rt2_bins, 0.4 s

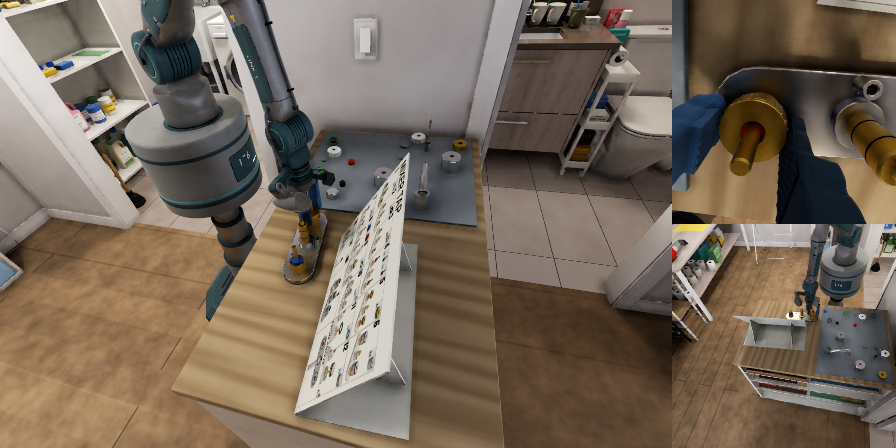R 427 -203 44, 0 1 -100, -14 -99 -1, 43. Base. Camera 694 -761 615, -23 68 -70, 97 24 -8

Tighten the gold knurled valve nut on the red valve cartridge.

0 128 128 128 128 129 122 159 128 128 128
